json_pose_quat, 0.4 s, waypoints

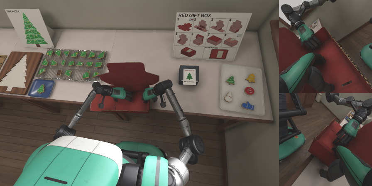R 466 -128 819, 1 -9 -100, -14 99 -9, 31, tips 15 24 124, 21 69 125, 4 69 125, -12 71 121, -28 73 109. L 457 57 817, 1 -1 -100, -13 99 -1, 78, tips 15 -1 124, 21 -95 125, 4 -93 125, -12 -95 122, -28 -96 107. Base. Camera 149 -210 1764, 36 16 -92, 13 -98 -12
{"right": {"position": [0.466, -0.128, 0.819], "rotation": [0.001, -0.069, 0.997, -0.045], "gripper": 0.031, "thumb": [0.015, 0.024, 0.124], "index": [0.021, 0.069, 0.125], "middle": [0.004, 0.069, 0.125], "ring": [-0.012, 0.071, 0.121], "little": [-0.028, 0.073, 0.109]}, "left": {"position": [0.457, 0.057, 0.817], "rotation": [0.006, -0.066, 0.998, -0.004], "gripper": 0.078, "thumb": [0.015, -0.001, 0.124], "index": [0.021, -0.095, 0.125], "middle": [0.004, -0.093, 0.125], "ring": [-0.012, -0.095, 0.122], "little": [-0.028, -0.096, 0.107]}, "base": [0.000, 0.000, 0.000]}

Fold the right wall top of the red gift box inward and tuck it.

{"right": {"position": [0.469, -0.131, 0.814], "rotation": [0.000, -0.070, 0.996, -0.049], "gripper": 0.028, "thumb": [0.015, 0.023, 0.124], "index": [0.020, 0.063, 0.124], "middle": [0.003, 0.069, 0.125]}, "left": {"position": [0.457, 0.060, 0.801], "rotation": [-0.001, -0.065, 0.998, -0.001], "gripper": 0.084, "thumb": [0.014, 0.004, 0.124], "index": [0.021, -0.094, 0.125], "middle": [0.004, -0.097, 0.127], "little": [-0.028, -0.096, 0.106]}}
